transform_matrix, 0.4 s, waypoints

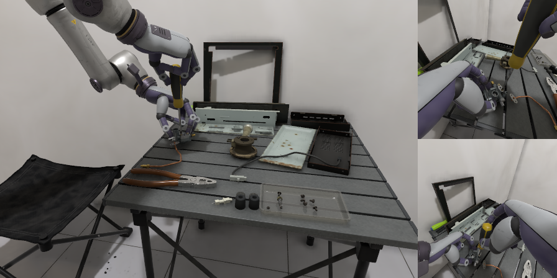R 570 25 183, 38 33 -87, 79 -61 12, 20, tips 15 32 137, 24 71 137, 5 67 138, -11 28 71. L 601 62 23, -30 -55 -78, -88 48 0, 30, tips 17 -29 136, 24 -73 137, 5 -79 137, -11 -28 70. Camera 145 -487 320, 66 63 -40, 69 -72 -1
right matrix: 0.489 0.786 0.379 0.570 0.724 -0.608 0.326 0.025 0.486 0.115 -0.866 0.183; gripper: 0.020; thumb: 0.015 0.032 0.137; index: 0.024 0.071 0.137; middle: 0.005 0.067 0.138; ring: -0.011 0.028 0.071
left matrix: -0.373 -0.878 -0.301 0.601 -0.687 0.479 -0.547 0.062 0.624 0.003 -0.781 0.023; gripper: 0.030; thumb: 0.017 -0.029 0.136; index: 0.024 -0.073 0.137; middle: 0.005 -0.079 0.137; ring: -0.011 -0.028 0.070

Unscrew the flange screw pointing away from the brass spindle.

right matrix: 0.061 0.978 0.201 0.571 0.892 -0.144 0.429 0.023 0.449 0.153 -0.880 0.181; gripper: 0.004; thumb: 0.013 0.052 0.132; index: 0.024 0.067 0.136; middle: 0.005 0.052 0.131; ring: -0.011 0.028 0.070
left matrix: -0.373 -0.877 -0.302 0.599 -0.688 0.480 -0.545 0.061 0.623 0.005 -0.782 0.018; gripper: 0.015; thumb: 0.014 -0.050 0.130; index: 0.025 -0.069 0.136; middle: 0.005 -0.060 0.129; ring: -0.011 -0.028 0.071
